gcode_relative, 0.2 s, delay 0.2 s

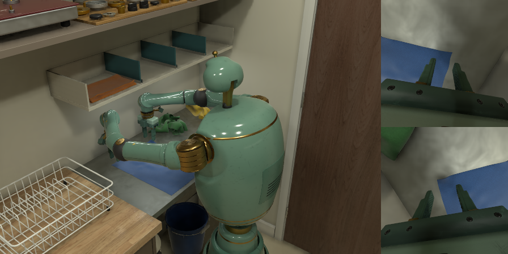R 627 -104 904, -2 0 -100, -100 0 2, 49. L 625 143 903, -2 0 -100, 100 0 -2, 37. Base. Camera -631 1153 1919, 54 -69 -48, -79 -61 -1

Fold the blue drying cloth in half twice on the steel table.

T1 G91 G1 X0.8 Y-0.4 Z-9.5 A0.3 B0.5 C0.0 S30.5
T2 G91 G1 X-0.4 Y-0.3 Z-9.4 A-0.1 B0.4 C0.0 S37.2
